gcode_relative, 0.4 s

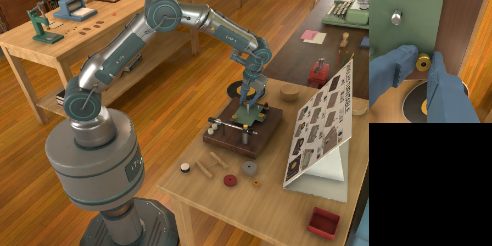R 560 294 71, -22 11 -97, -87 43 24, 19. Base. Camera 663 -803 876, -25 73 -63, 97 24 -10

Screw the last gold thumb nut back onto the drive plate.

G91 G1 X5.6 Y5.0 Z-0.1 A-0.2 B0.2 C-50.9 S13.1
